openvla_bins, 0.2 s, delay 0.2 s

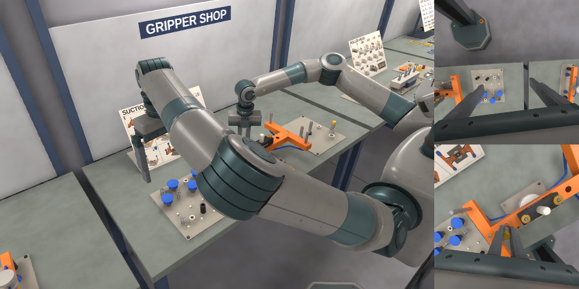R 111 9 1235, 1 81 59, 100 1 -3, 17. L -132 56 791, 2 80 59, -73 42 -55, 128. Base. Camera 887, -2 -81 -59

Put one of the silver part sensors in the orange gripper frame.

128 133 130 128 128 128 1 128 128 128 128 128 128 255 128 128 128
